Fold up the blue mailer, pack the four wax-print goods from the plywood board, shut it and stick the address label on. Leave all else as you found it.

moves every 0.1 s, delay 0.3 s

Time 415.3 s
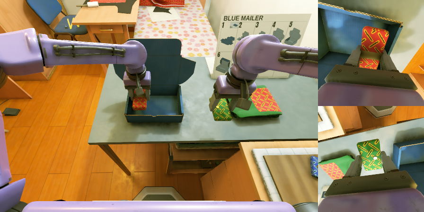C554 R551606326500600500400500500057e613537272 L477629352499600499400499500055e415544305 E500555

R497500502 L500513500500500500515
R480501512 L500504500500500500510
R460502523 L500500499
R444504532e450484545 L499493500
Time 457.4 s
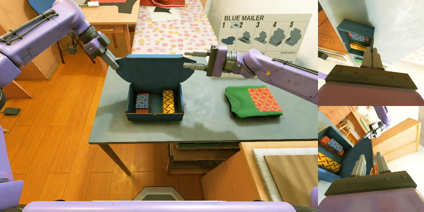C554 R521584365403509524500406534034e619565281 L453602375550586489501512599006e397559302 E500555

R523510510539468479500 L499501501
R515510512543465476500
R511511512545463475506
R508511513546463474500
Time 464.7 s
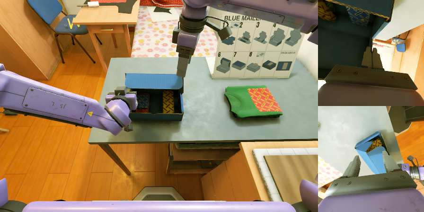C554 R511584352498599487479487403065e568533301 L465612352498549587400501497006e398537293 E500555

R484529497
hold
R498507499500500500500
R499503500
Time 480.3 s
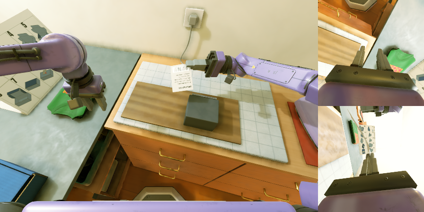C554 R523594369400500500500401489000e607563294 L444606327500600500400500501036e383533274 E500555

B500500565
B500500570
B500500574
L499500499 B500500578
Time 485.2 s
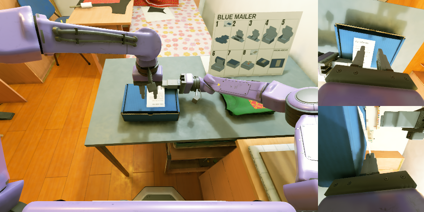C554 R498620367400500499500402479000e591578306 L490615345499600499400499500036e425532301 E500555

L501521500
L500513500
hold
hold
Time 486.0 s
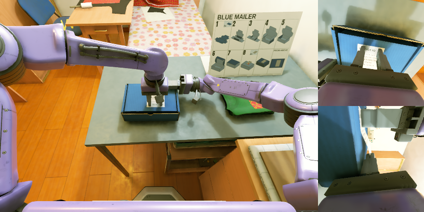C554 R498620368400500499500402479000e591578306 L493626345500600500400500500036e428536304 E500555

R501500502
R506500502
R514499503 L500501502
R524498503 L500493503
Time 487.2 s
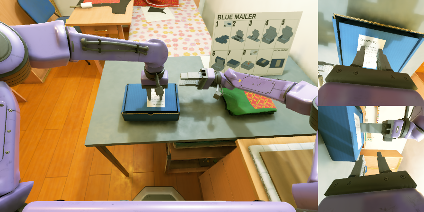C554 R522611368400500500499402479036e602573300 L493623351500600499400500500036e430537305 E500555

L499486506
L499486516
L500493522
L500505519
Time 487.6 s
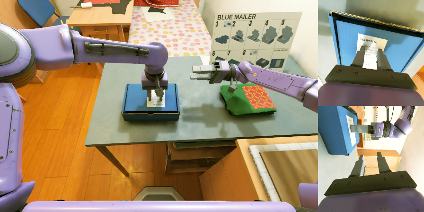C554 R530603368400501500500402478036e607569295 L493624352500600500400500500036e430538306 E500555

L500513512
L500513505
L500506502
L500494502
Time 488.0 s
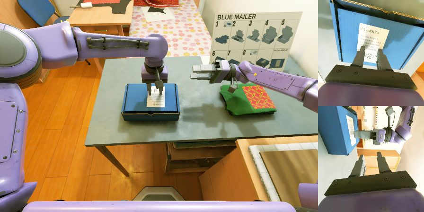C554 R530603368400500500500402478036e607569295 L493623358500600499400500500036e432540307 E500555

L500487506e499500500
L499487515
L499494522
L499505520
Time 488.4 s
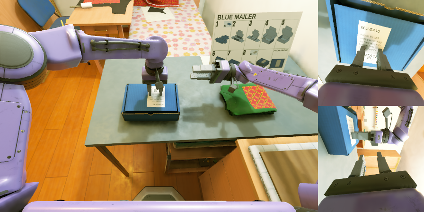C554 R530603368400500500500402478036e607569295 L493624359500600500400500500036e433541307 E500555

L500512512
L500512505
L500505501
L500493500
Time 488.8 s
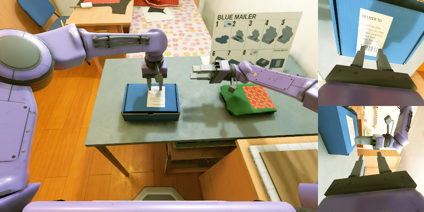C554 R530603368400500500500402478036e607569295 L493623365500600499400500500036e434544308 E500555

L499481499
L495463495e490482491
L487452489e481474486
L472457477e465470481
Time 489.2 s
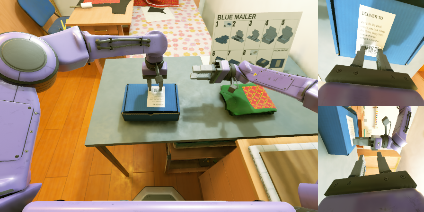C554 R530603368400500500500402478036e607569295 L493624365500600500400500500036e435545309 E500555

L458470467e451470476
L448484460e442475472
L443491457e439480468
L442495455499501500500e439486464
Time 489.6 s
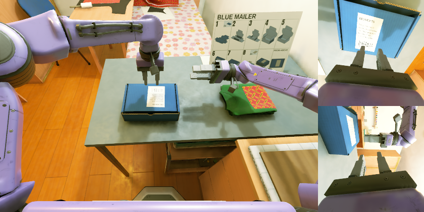C554 R530603368400500499500402478036e607569295 L485610360500600500400500500036e426535303 E500555

L442495453e440490461
L442496453e441496458
L442497453e442502455
L442498453e443508451
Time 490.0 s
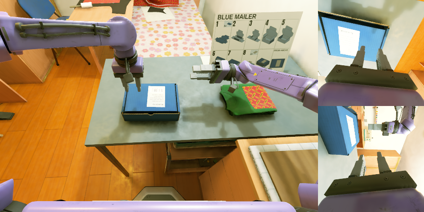C554 R530603368400500499500402478036e607569295 L467607346500600501400500500036e406529292 E500555

L446498456e448514452
L461498468
L479499481
hold
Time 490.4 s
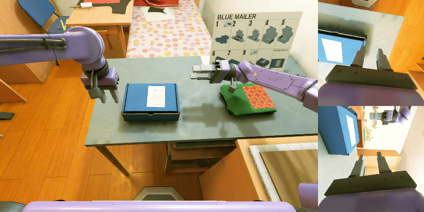C554 R530603368400500499500402478036e607569295 L449606331500600501400500500036e387531277 E500555

L498501498
hold
hold
hold
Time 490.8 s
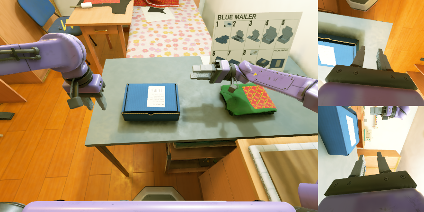C554 R530603368400500500500402478036e607569295 L443606327500600500400500500036e382533272 E500555

hold
R500500500
L500500499
L500500499
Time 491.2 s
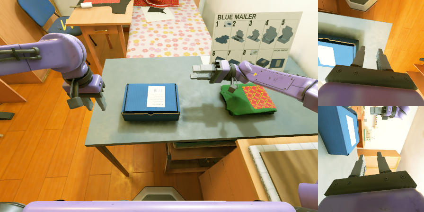C554 R530603368400500500500402478036e608569295 L443606327500600500400500500036e382533272 E500555

hold
hold
hold
hold
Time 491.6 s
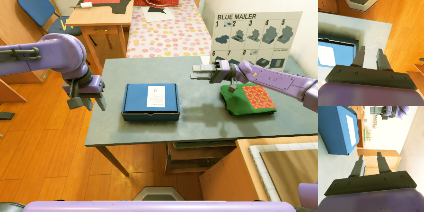C554 R530603368400500500500402478036e607569295 L443606327500600500400500500036e382533272 E500555

hold
hold
hold
hold
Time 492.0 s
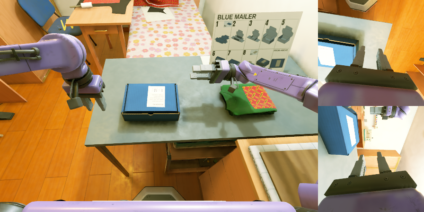C554 R530603368400500500500402478036e607569295 L443606327500600500400500500036e382533272 E500555

hold
hold
hold
hold
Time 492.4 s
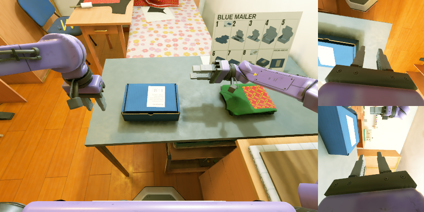C554 R530603368400500500500402478036e607569295 L443606327500600500400500500036e382533272 E500555

done
